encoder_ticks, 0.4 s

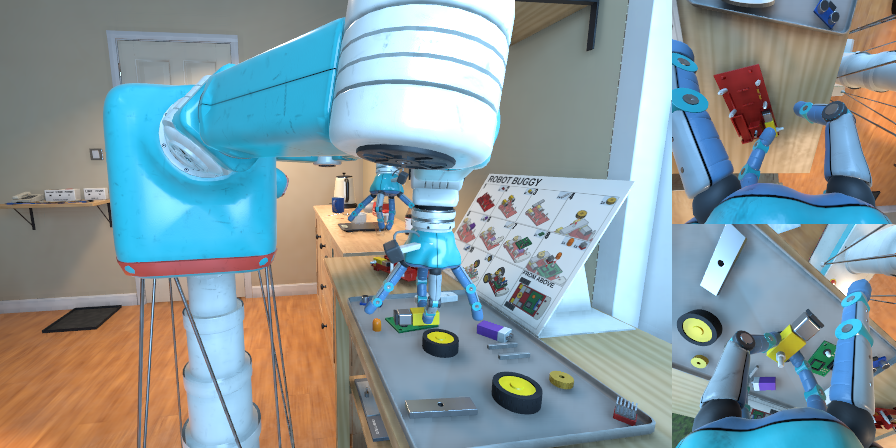R joints 51 83 -59 132 85 -81 -11, 322 -330 891, -4 1 -100, 31 95 0, 15, tips 0 -13 122, 83 0 119, 0 15 123, -75 0 122. L joints 82 34 -67 96 -85 85 -57, 418 35 956, -11 -18 -98, -70 -69 21, 33, tips 0 23 123, 97 0 108, 0 -23 123, -98 0 107. Torso joints 433. Base. Camera 63 -761 1111, 27 95 -17, 96 -27 -1
2632,2997,1379,3554,3013,1131,1924,15,0,-13,122,83,0,119,0,15,123,-75,0,122,2980,2434,1286,3144,1079,3018,1394,33,0,23,123,97,0,108,0,-23,123,-98,0,107,433,0,0,2048

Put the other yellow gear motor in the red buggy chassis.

2630,2984,1404,3551,3045,1176,1917,0,0,12,105,85,0,117,0,-19,94,-75,0,122,2975,2438,1293,3153,1082,3006,1436,46,0,29,124,96,0,109,0,-30,123,-96,0,109,433,0,0,2048
